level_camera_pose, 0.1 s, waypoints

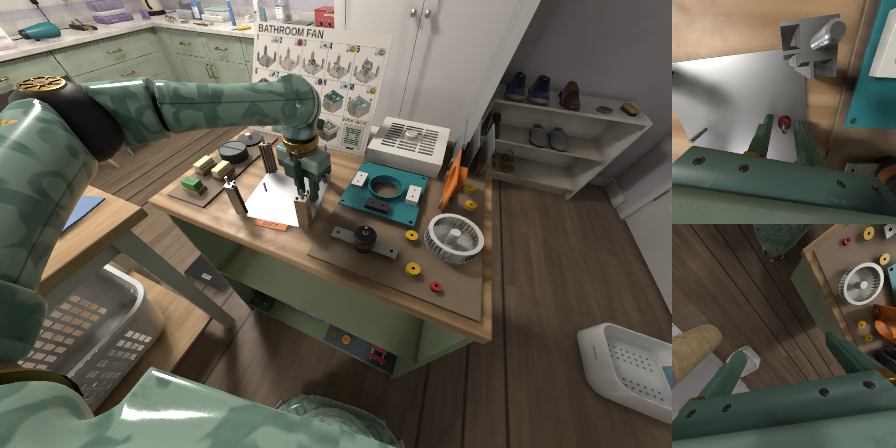R 424 148 132, 0 100 0, -72 0 70, 110. L -68 376 402, 0 100 0, 83 0 -56, 30. Base. Head 14 51. Camera 1261, 0 78 63, 100 0 0
R606537283500600500428500570110 L483594350500600500583500444030 B500500500 E500500

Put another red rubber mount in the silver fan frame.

L483592350500600500583500444030
